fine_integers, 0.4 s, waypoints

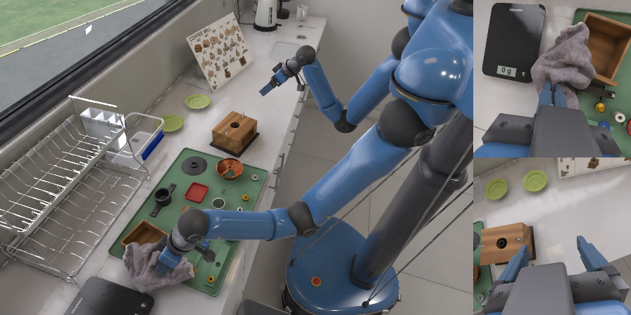R 537 -233 1047, 61 -8 -79, -14 -99 0, 94. L 548 592 931, 39 25 -89, 11 -97 -23, 8. Base. Camera 221 836 1737, 28 -64 -71, -91 -41 1
53719,-23250,104748,29272,-2053,10016,9400,54823,59154,93100,-28311,-935,-5939,800,0,0,0

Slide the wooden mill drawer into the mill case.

53729,-23238,104738,29274,-2052,10016,9400,58572,57136,93128,-28321,-820,-5975,807,452,-1890,678
